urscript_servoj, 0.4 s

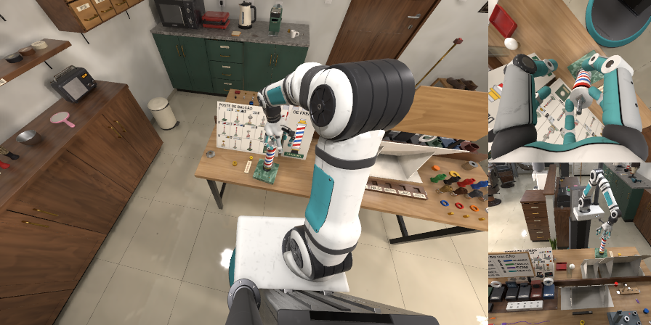R joints -13 21 108 -19 63 -49, 521 34 277, -11 -33 -94, 28 90 -34, 72, tips 0 -44 147, 42 -13 146, 25 36 146, -26 37 147, -42 -14 147. Torso joints 755. Base. Camera 12 190 888, 54 2 -84, 3 -100 0
servoj([-0.2299, 0.3637, 1.8868, -0.3307, 1.1069, -0.8530])
rq_move(138)
set_thumb([0.000, -0.044, 0.147])
set_index([0.042, -0.013, 0.146])
set_middle([0.025, 0.036, 0.146])
set_ring([-0.026, 0.037, 0.147])
set_little([-0.042, -0.014, 0.147])
set_torso([0.755])
set_base([0.000, 0.000, 0.0000])

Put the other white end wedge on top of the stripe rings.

servoj([-0.2218, 0.3731, 1.9032, -0.3372, 1.0785, -0.8507])
rq_move(143)
set_thumb([0.000, -0.051, 0.147])
set_index([0.049, -0.016, 0.146])
set_middle([0.011, 0.039, 0.143])
set_ring([-0.011, 0.039, 0.143])
set_little([-0.048, -0.016, 0.147])
set_base([0.000, 0.000, 0.0001])
